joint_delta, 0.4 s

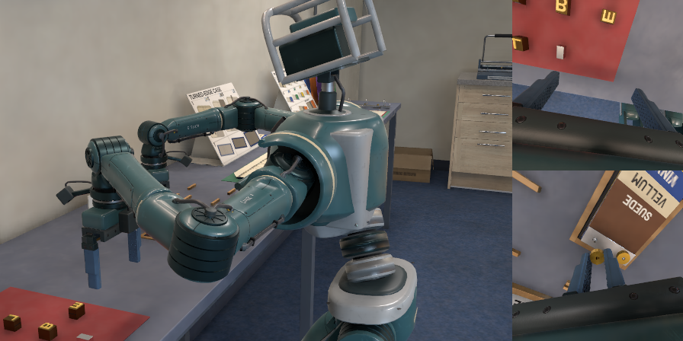R joints 94 23 -96 85 -85 86 -163, 501 -76 50, -1 0 -100, -71 71 1, 20. L joints 119 92 -104 126 -82 102 34, 311 388 115, 0 0 -100, -2 -100 0, 109. Torso joints 335. Base. Camera -267 1193 557, 35 -90 -26, -93 -36 0

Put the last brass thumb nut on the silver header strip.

R499515498522497498508490 B500500500
